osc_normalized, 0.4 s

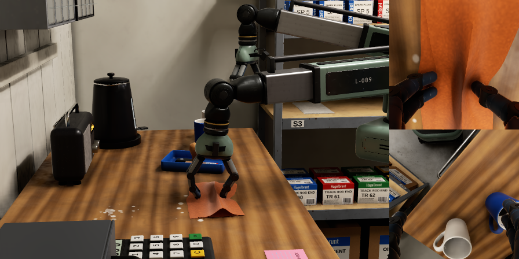R 618 125 1063, 0 0 -100, 0 100 0, 126, tips 0 -75 146, 12 74 147, -12 74 147. L 358 615 901, 7 6 -100, -72 -69 -9, 45, tips 0 32 145, 12 -31 147, -12 -31 147. Camera -524 1639 1365, 66 -72 -22, -74 -67 -1

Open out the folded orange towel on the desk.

[0.000, 0.000, 0.000, 0.000, 0.000, 0.000, -1.00, 0.000, 0.000, 0.000, 0.000, 0.000, 0.000, 0.000, 0.000, 0.000, 0.000, 0.006, 0.009, 0.000, 0.002, 0.001, 0.15, 0.000, 0.009, -0.001, 0.000, 0.000, 0.000, 0.000, 0.000, 0.000]
